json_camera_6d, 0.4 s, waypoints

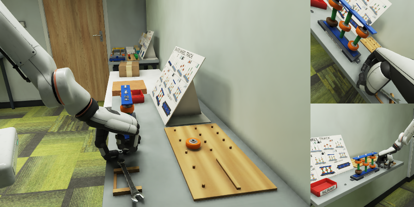R -104 165 688, 6 93 37, 88 -22 42, 0, tips 25 50 154, 26 80 157, 9 63 92, -14 60 81, -31 59 74. Base. Camera 1192, -2 -94 -35
{"arm": {"position": [-0.104, 0.165, 0.688], "rotation": [-0.472, -0.303, 0.828, 0.880, -0.222, 0.420], "gripper": 0.000, "thumb": [0.025, 0.050, 0.154], "index": [0.026, 0.080, 0.157], "middle": [0.009, 0.063, 0.092], "ring": [-0.014, 0.060, 0.081], "little": [-0.031, 0.059, 0.074]}, "base": [0.000, 0.000, 0.000]}

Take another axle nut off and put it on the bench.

{"arm": {"position": [-0.105, 0.165, 0.688], "rotation": [-0.471, -0.305, 0.828, 0.880, -0.223, 0.419], "gripper": 0.004, "thumb": [0.025, 0.047, 0.154], "index": [0.026, 0.083, 0.157], "middle": [0.009, 0.063, 0.092], "ring": [-0.015, 0.060, 0.082], "little": [-0.030, 0.059, 0.074]}, "base": [0.000, 0.000, 0.000]}
